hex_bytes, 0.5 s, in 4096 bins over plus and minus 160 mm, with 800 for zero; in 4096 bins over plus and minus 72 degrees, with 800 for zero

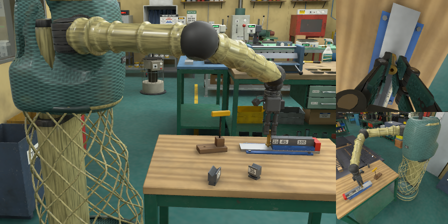R 425 473 1294, 0 100 0, 8 0 100, 13. Base. Camera 563, 0 29 96, 100 1 0

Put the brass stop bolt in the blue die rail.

7F27F883E800800800FF1800800800
